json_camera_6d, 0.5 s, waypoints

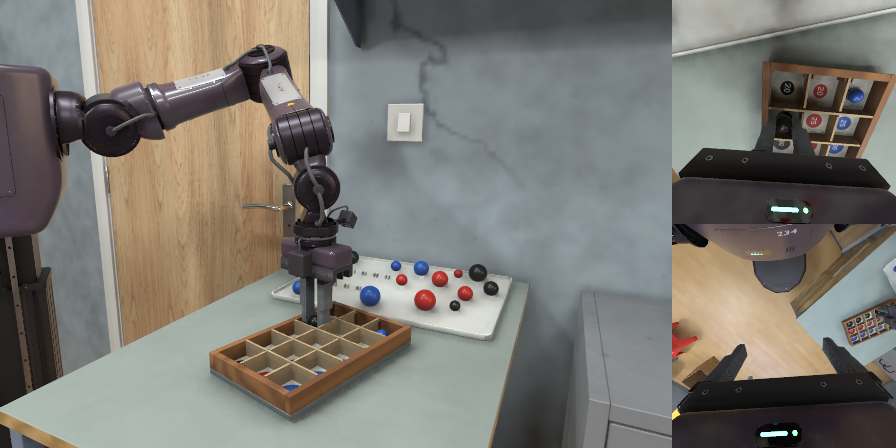R -491 -248 505, -1 98 21, 90 -8 43, 110. L -32 147 738, -1 98 21, 75 14 -64, 23. Base. Camera 336, 1 -98 -21
{"right": {"position": [-0.491, -0.248, 0.505], "rotation": [-0.436, -0.193, 0.879, 0.900, -0.083, 0.428], "gripper": 0.110}, "left": {"position": [-0.032, 0.147, 0.738], "rotation": [0.656, -0.154, 0.739, 0.754, 0.143, -0.641], "gripper": 0.023}, "base": [0.000, 0.000, 0.000]}

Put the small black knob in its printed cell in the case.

{"right": {"position": [-0.492, -0.248, 0.506], "rotation": [-0.436, -0.192, 0.879, 0.900, -0.084, 0.428], "gripper": 0.110}, "left": {"position": [-0.033, 0.147, 0.738], "rotation": [0.656, -0.154, 0.739, 0.754, 0.143, -0.641], "gripper": 0.038}, "base": [0.000, 0.000, 0.000]}
